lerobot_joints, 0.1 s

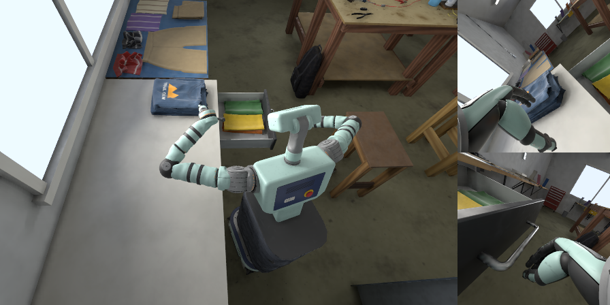R joints 55 78 -69 108 35 -41 114, 558 -294 690, 13 35 -93, 96 -28 3, 4, tips 13 31 105, 18 47 105, 3 47 105. L joints 60 77 -23 127 81 -99 89, 556 259 964, 26 0 -97, -97 -1 -26, 70, tips 13 2 104, 18 -80 105, 3 -81 105. Torso joints 136. Base. Camera -257 466 1932, 48 -23 -85, -34 -94 6
{"right_j1.pos": 55.3, "right_j2.pos": 78.1, "right_j3.pos": -69.2, "right_j4.pos": 108.0, "right_j5.pos": 35.2, "right_j6.pos": -40.8, "right_j7.pos": 114.4, "right_grip.pos": 5, "right_thumb_x.pos": 13.0, "right_thumb_y.pos": 31.0, "right_thumb_z.pos": 104.7, "right_index_x.pos": 17.6, "right_index_y.pos": 47.4, "right_index_z.pos": 105.1, "right_middle_x.pos": 3.3, "right_middle_y.pos": 47.5, "right_middle_z.pos": 105.3, "left_j1.pos": 59.8, "left_j2.pos": 76.5, "left_j3.pos": -22.6, "left_j4.pos": 127.4, "left_j5.pos": 81.0, "left_j6.pos": -98.6, "left_j7.pos": 88.8, "left_grip.pos": 87, "left_thumb_x.pos": 12.7, "left_thumb_y.pos": 2.0, "left_thumb_z.pos": 104.5, "left_index_x.pos": 18.1, "left_index_y.pos": -80.5, "left_index_z.pos": 105.0, "left_middle_x.pos": 3.1, "left_middle_y.pos": -80.8, "left_middle_z.pos": 104.9, "t1.pos": 135.7, "forward.pos": 0.0, "left.pos": 0.0, "turn_left.pos": 0.0}

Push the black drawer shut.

{"right_j1.pos": 55.9, "right_j2.pos": 77.4, "right_j3.pos": -69.2, "right_j4.pos": 107.7, "right_j5.pos": 35.6, "right_j6.pos": -41.5, "right_j7.pos": 114.3, "right_grip.pos": 5, "right_thumb_x.pos": 13.1, "right_thumb_y.pos": 30.7, "right_thumb_z.pos": 104.8, "right_index_x.pos": 17.6, "right_index_y.pos": 47.3, "right_index_z.pos": 105.1, "right_middle_x.pos": 3.2, "right_middle_y.pos": 47.7, "right_middle_z.pos": 105.4, "left_j1.pos": 59.9, "left_j2.pos": 76.5, "left_j3.pos": -22.7, "left_j4.pos": 127.4, "left_j5.pos": 81.1, "left_j6.pos": -98.7, "left_j7.pos": 88.8, "left_grip.pos": 87, "left_thumb_x.pos": 12.8, "left_thumb_y.pos": 1.5, "left_thumb_z.pos": 104.4, "left_index_x.pos": 18.1, "left_index_y.pos": -80.7, "left_index_z.pos": 105.0, "left_middle_x.pos": 3.2, "left_middle_y.pos": -80.9, "left_middle_z.pos": 104.9, "t1.pos": 135.7, "forward.pos": 0.0, "left.pos": 0.0, "turn_left.pos": 0.0}
